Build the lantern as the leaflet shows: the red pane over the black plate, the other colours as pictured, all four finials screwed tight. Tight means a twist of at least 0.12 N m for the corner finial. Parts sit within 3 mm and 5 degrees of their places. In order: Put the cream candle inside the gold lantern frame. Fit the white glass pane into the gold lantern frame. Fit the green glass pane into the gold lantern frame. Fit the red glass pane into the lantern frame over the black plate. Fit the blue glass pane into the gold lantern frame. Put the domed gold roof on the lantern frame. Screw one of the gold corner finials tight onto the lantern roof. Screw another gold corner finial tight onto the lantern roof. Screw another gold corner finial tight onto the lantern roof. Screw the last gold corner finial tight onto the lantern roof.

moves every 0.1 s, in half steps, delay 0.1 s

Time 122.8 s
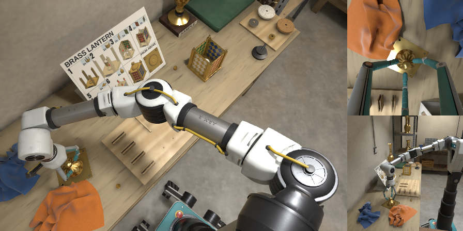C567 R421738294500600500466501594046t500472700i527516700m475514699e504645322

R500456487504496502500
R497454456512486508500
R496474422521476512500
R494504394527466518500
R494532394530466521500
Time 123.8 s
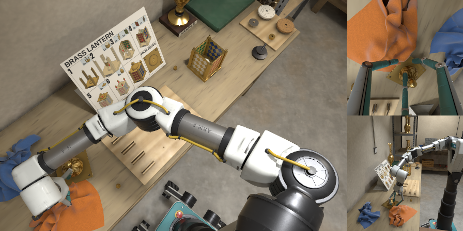C567 R419741275482597519445475580045t500471700i526515700m475514699e498643315

R501508498
hold
hold
hold
hold
R499502497
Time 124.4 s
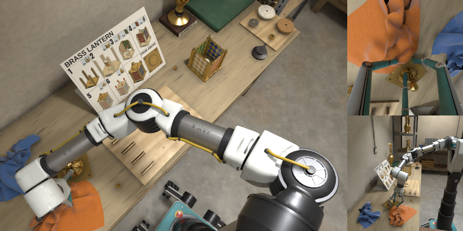C567 R419742275482596519445474579045t500471700i526515700m475514699e498644314

R499508497
R500512496
R500512496
R499512497
R499512497
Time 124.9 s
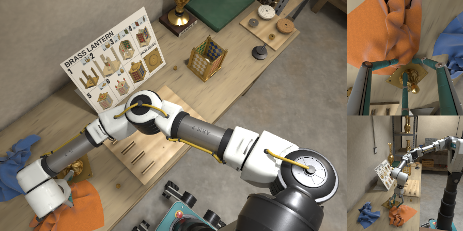C567 R419745275482596519445474579045t500471700i526515700m475514699e498645313

R499512497
R500512496
R500512496
R502514496
R501514498
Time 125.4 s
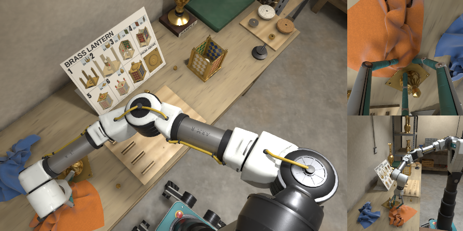C567 R418748274482596519445474579045t500471700i526515700m475514699e498647312

R501514498
R499512497
R499512497
R501508498
hold
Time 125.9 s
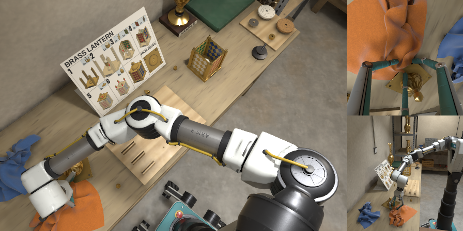C567 R418750274482597519445474579044t500473699i526515700m475514699e498648311

R500504500t500498501
Rt500497501
hold
R501498498500500500500t500496501
hold
Rt500495501
R501500498t500496501
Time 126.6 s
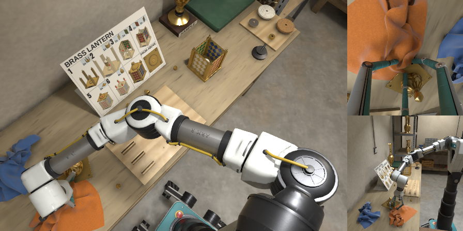C567 R418750274482597518445475579045t500471699i526515700m475514699e498648311

hold
hold
hold
R499506502503500499500
R496510503504500500500
R496514503
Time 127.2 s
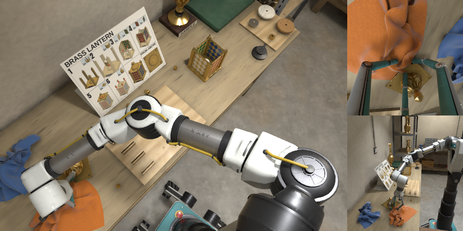C567 R418750274482597519444474579045t500471699i526515700m475514699e498648311

R498518504t500494501i502501500m497502500
R497520505t500493501
R496522509499500502500t500492502i502501500
R495522511t500488502i504502500m497502500
R494522513497502501500t500487503i503502500
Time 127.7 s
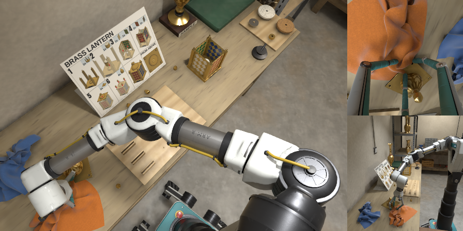C567 R418750275482597517444475579051t500470698i528516700m472516699e498649311

R494522513t500483503i505503500m495503500
R494522513499502502500t500485503i502501500m497502500
R494522513t500480503i505503500m492505501
R496524513501500503500t500483503i502501500m494504501
R495524511t500478503i506503500m488508501
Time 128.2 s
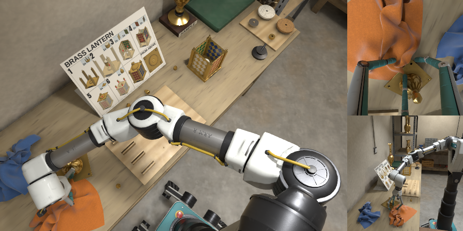C567 R417750276483598514444479580064t500462699i534520700m467518699e499649312

R495526511502500501500t500482502i502501500m493506500
R495526511504502502500t500477502i506503500m487509500
R497528510t500478501i504503500m489509500
R499528506t500479501m489510500
Rt500480501
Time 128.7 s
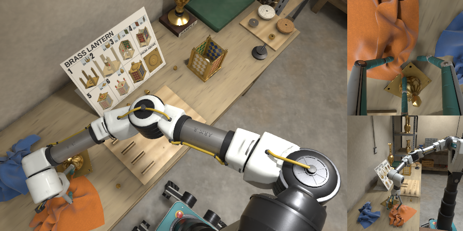C567 R415750278484598512444481581078t500455699i540523700m460521699e499649312

Rm491510500
Rm492510501
hold
hold
R502528501504500504500t500480501i503501500m495506500
R500528504t500479501i504502500m494506500
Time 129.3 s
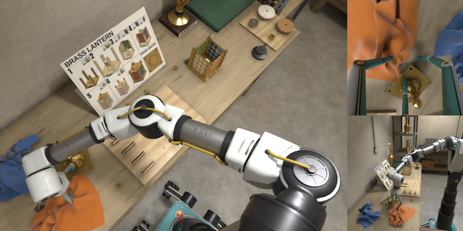C567 R415750278484598512444481581084t500453699i541524700m455527700e499649312

R499530506t500477501i505503500m492507500
R499530506t500479501i502501500m494506500
R498530508505500503500t500475500i504503500m490509500
R498530508t500479500i501501500m492508500
R498530508t500474500i506503500m487511500
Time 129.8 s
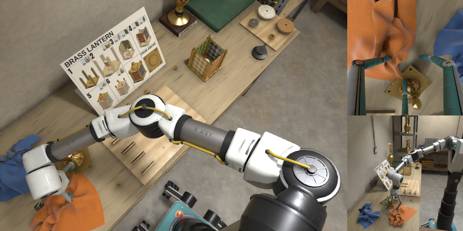C567 R414750279483598510444482581093t500447698i546527700m454526700e499649313

R498530508t500480500i501501500m490510499
R498530508t500475500i506503500m485514499
R500532509t500476499m484515498
R501532507i504502500m483515498
R502532505t500478499m484516498
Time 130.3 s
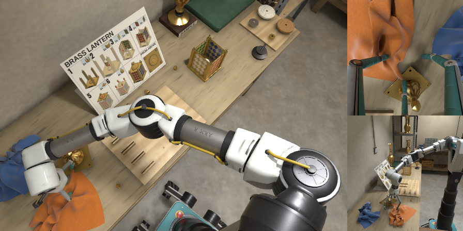C567 R413750281484598509444483581106t500441699i553530700m449528700e499649312

hold
Rt500482500m497504500
Rt500484500m501499500
Rt500485500m505496501
Rt500486500m507493501
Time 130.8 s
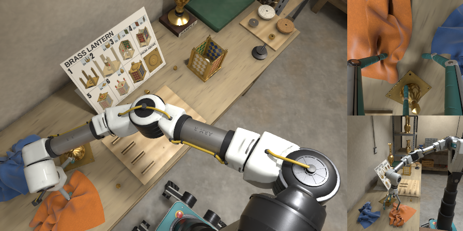C567 R413750282484598508444484581121t500436698i553531700m437540698e499649313

Rt500487500m508493501
R508530497511502505500t500488501m506494501
R507526499509502504500t500488501
R506522501507500504500t500488501
R504518504507500504500t500488501
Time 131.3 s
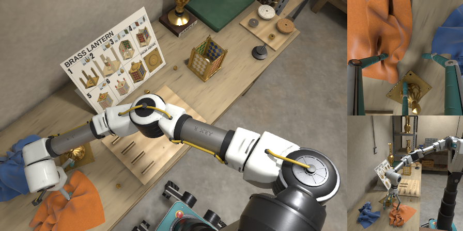C567 R413750282484598508445485582112t500437699i553531700m446531700e500650313

R505516507t500489500
R505516513
R506516519509500504500t500493500
R505516525t500495500
R505516531t500499501
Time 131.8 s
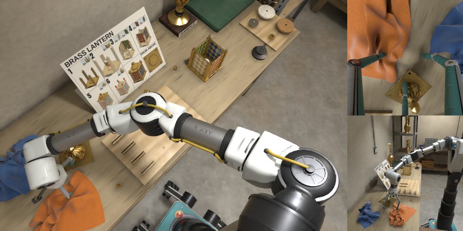C567 R413749283484598507445485582117t500429699i553531700m446531700e501649315

R505516536t500503501
R505516536t500507501
R503516535t500511501m498502499
R501516530t500512501m498502499
R502514523t500512501m497503499
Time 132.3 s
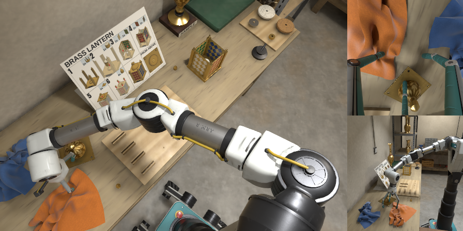C567 R413750289484598507445485582115t500429699i553531700m448529700e502649318

R502512519t500512502
Rt500510501
Rt500508501m498503500
hold
hold
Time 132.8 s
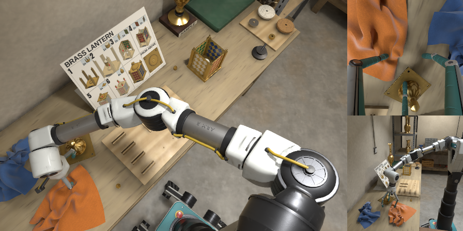C567 R413750291483598508445484582109t500440699i553531700m447531699e503649318

Rm498503500
R502508505t500503501
R502500505t500502501m497502500
R501488503
R502470496t500500501
R500450491t500499500
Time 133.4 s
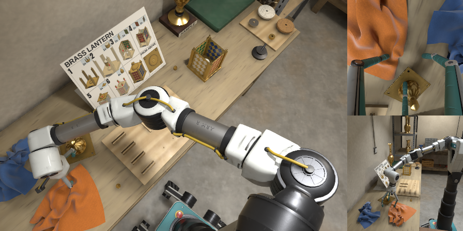C567 R413748291483598510445482582109t500442700i553531700m445532699e503648319

R501432489t500497500m500501501
R501424494500502500500t500503499i496498500m505497500
R503424499499508497500t500510499i491495500m510494500
R505424518496524494500t500511500i490494500m509494500
R511426550492550489500t500512500i490494500m510494500
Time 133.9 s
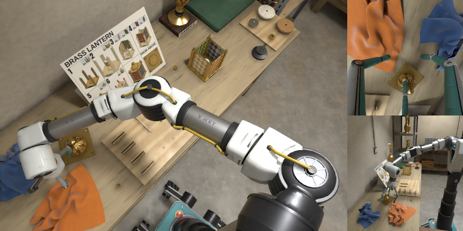C567 R413734292484598511448482584092t500449700i545526700m453528700e502640323

R518432585487572485500t500512500i490494500m510494500
R525444608481588484500t500512500i490494500m510494500
R526462611480586486500t500512500i489494500m510494500
R524486596483574489500t500505500i490494500m510494500
R518504567488552492500t500505500i495497500m505497500
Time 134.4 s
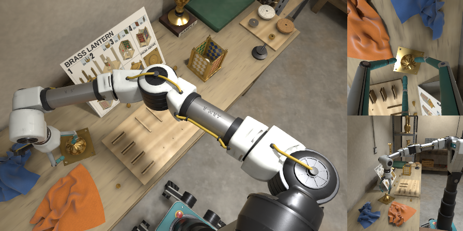C567 R419723312498600503501497600056t500467700i529517700m468518700e506636329

R512516535i497498500m505497500
R505516512t500504499i496498499m504498499
R502512501t500500499i499499500m503498500
Rt500499500
Ri501501500
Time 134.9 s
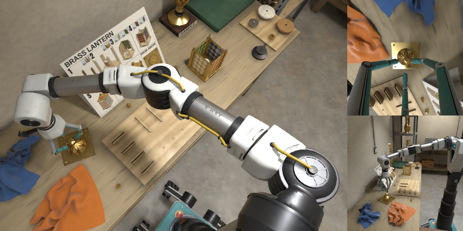C567 R420726316500600501513499599047t500470699i526515700m474515700e507638329

hold
R500498496
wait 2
R500522500500502500500
R501546503497502501500
R503562504
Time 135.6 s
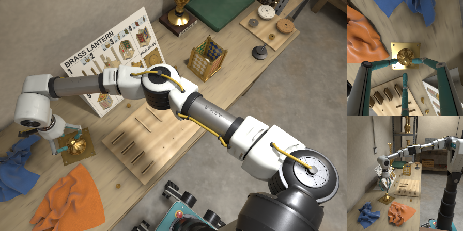C567 R420728317500600501513499599048t500469699i526515699m474515700e507639328

R502558501
R501538498
hold
hold
hold
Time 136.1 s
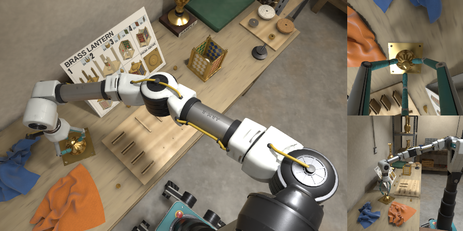C567 R420738317500600499514501599048t500469699i526515699m474515700e507643326

Rt500503500i498499500m503499500
R501498498t500505500i496498500m505497500
Rt500505500i496498500
Rt500505500i496498500m504497500
Rt500505500i496497500m505497500
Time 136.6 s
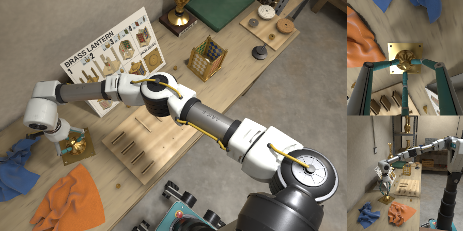C567 R420738317500600499514501599036t500476699i522513699m479512700e507643326

Rt500505500i496497500
Rt500505500i496498500m505498500
Rt500505500i496498500m505498500
Rt500505500i496498500m505497500
Rt500501500i500500501m500500499
Rt500509497i488493496m513492495
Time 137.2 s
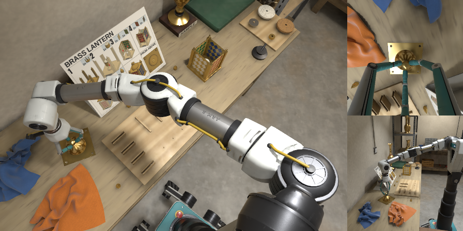C567 R420738317500600499514501599021t500484699i516509700m485508699e507643326

Rt500519492i475485489m526485488
Rt500527489i466480483m535480483
Rt500519493i476486489m526486489
Rt500517494i477486490m524487490
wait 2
R503470499500502500500
R508442502500504500500
R526410515502510501500t500518493i474485488m526486488
R548394528500516500500t500521492i471483486m529484486
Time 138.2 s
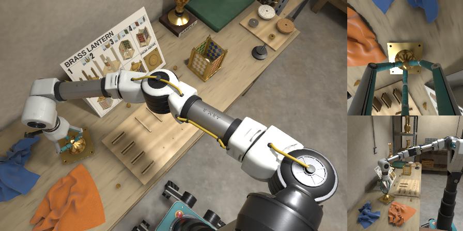C567 R422729319500600500517500599020t500485698i515509699m486508699e508640330

R574396548500520500500t500524491i468482484m532482484
R592406559498522499500t500524490i466481483m534481483
R603422567500524500500
R606432570501524498500
R609442572499524497500
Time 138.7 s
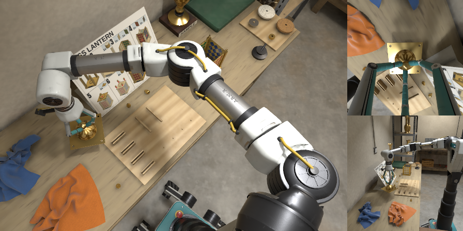C567 R439713331499600500531500595019t500486698i515510699m486508699e528631348

R611448573499524497500
R613452574498526499500
R615456575500526500500
R617460575501528498500
R617462575499528497500
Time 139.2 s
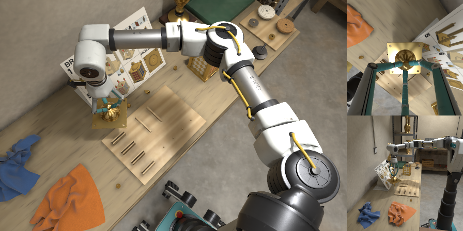C567 R466703349499600500551500586019t500486698i515510699m486508699e552626360

R616466577499528497500
R616466577498526499500
R616470577500526500500t500523491i466479482
R617470575501528498500
R618474576501528498500
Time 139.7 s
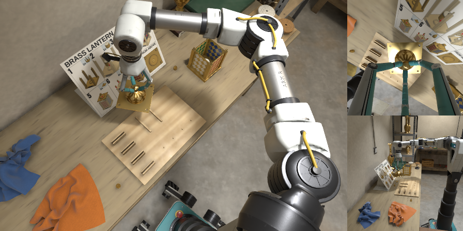C567 R488698364499600500565501576019t500486698i515509699m486508699e578623363

R618474578501528498500
R618476578500528500500
R618476578500528500500
R618478576501526498500i466480482m535482483
R618478578501526498500
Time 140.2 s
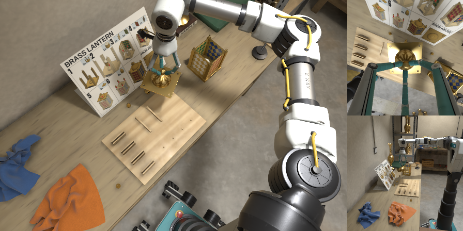C567 R513694382499600500579501561019t500486698i515510699m486508699e600620361

R618480578501526498500
R618482578501526498500
R618484576501526498500
R618484576500526500500
R618486578500524500500
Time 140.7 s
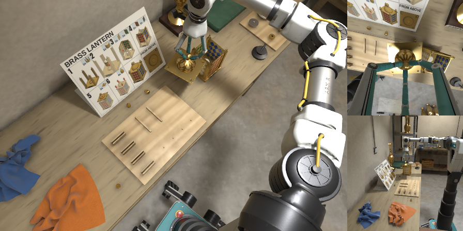C567 R538691399500600500589500545019t500486698i515510699m487509699e617618355

R618488578500524500500
R618492578501522498500
R615496575503522499500
R601504566503518499500
R580512551503516499500
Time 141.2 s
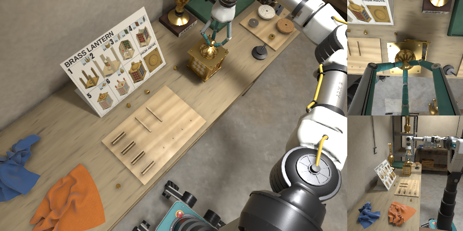C567 R563691416500600500596500529019t500486698i515510699m487509699e625616351

R548516528t500522492m535483483
R522516511
R504510500
R500504496
hold
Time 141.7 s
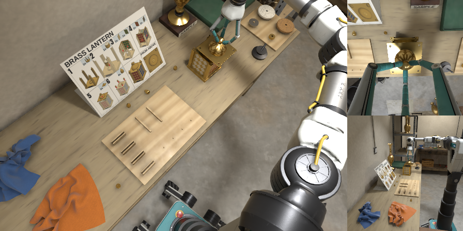C567 R569695421500600500597500525019t500486698i515509699m487509699e626616351

hold
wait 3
R500494496499500502500
R496494498i465480481
R484496505501502498500
R471500514502504496500
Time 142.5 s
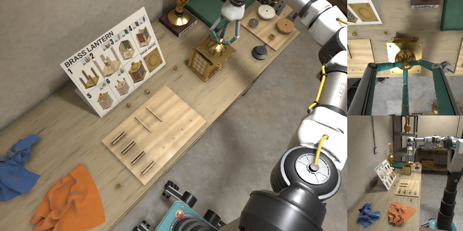C567 R569695421500600500597500525019t500486698i515509699m487509699e625617351

R464504518503504495500
R467506517503504495500
R480504508
hold
hold
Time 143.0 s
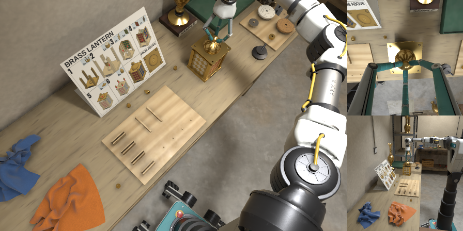C567 R563697424503600501597497523019t500486698i515509699m487509699e619619354

hold
hold
Rt500521492i464481481
R500492496
hold
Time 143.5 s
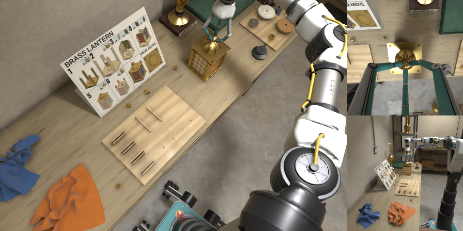C567 R563697424503600501597497523019t500486698i515510699m487509699e619619354

R498492495
hold
hold
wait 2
R500498496
R500502496
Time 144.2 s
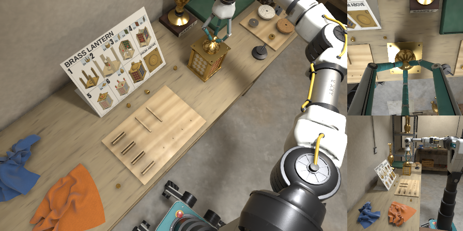C567 R562697424503600501597497523019t500486698i515510699m487509699e619619355

R500506496
R502508496
R502508496
R500508496
R500510496
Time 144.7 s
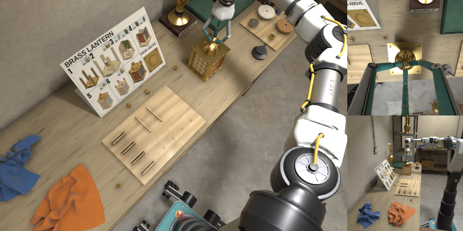C567 R562699424503600501597497523019t500486698i515510699m487509699e618619355

R500492496
hold
hold
hold
hold
